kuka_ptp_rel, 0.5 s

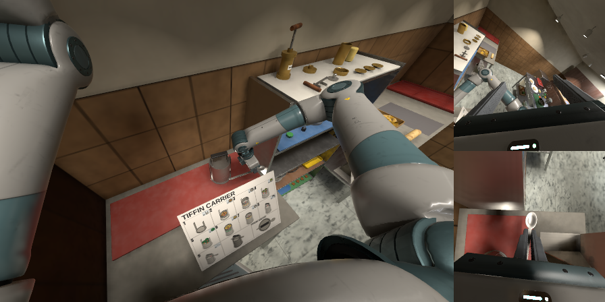R joints 88 35 -122 110 -111 81 -15, 536 -279 151, 4 -37 -93, -99 -12 0, 9. L joints 104 -5 -7 96 101 -93 70, 342 -88 990, -23 -94 -24, -63 -5 77, 128. Torso joints 934. Head -15 48. Camera 133 -22 807, 64 -17 -74, -26 -97 0

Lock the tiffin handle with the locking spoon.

R: PTP_REL {A1 0.93, A2 1.50, A3 1.85, A4 -7.79, A5 5.94, A6 1.03, A7 0.11}
R: GRIP(0.1)
